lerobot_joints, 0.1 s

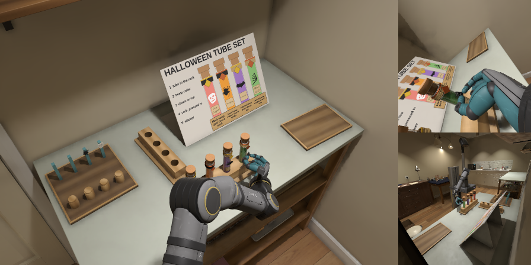R joints 41 61 -34 95 -32 -62 147, 396 -497 99, 100 -1 -7, -4 -93 -37, 3, tips 14 26 91, 15 47 92, 5 37 57. Torso joints 597. Base. Camera -68 28 960, 55 -39 -74, -58 -82 0
{"j1.pos": 41.0, "j2.pos": 60.8, "j3.pos": -34.2, "j4.pos": 95.3, "j5.pos": -31.6, "j6.pos": -61.8, "j7.pos": 146.8, "grip.pos": 4, "thumb_x.pos": 14.1, "thumb_y.pos": 26.2, "thumb_z.pos": 91.1, "index_x.pos": 15.4, "index_y.pos": 46.7, "index_z.pos": 92.4, "middle_x.pos": 5.1, "middle_y.pos": 37.1, "middle_z.pos": 57.0, "t1.pos": 597.0, "forward.pos": 0.0, "left.pos": 0.0, "turn_left.pos": 0.0}

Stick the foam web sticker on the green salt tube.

{"j1.pos": 41.0, "j2.pos": 61.6, "j3.pos": -33.7, "j4.pos": 94.3, "j5.pos": -30.9, "j6.pos": -61.3, "j7.pos": 146.5, "grip.pos": 0, "thumb_x.pos": 14.8, "thumb_y.pos": 29.0, "thumb_z.pos": 89.5, "index_x.pos": 15.6, "index_y.pos": 43.5, "index_z.pos": 90.7, "middle_x.pos": 5.0, "middle_y.pos": 37.1, "middle_z.pos": 57.2, "t1.pos": 597.0, "forward.pos": 0.0, "left.pos": 0.2, "turn_left.pos": 0.0}
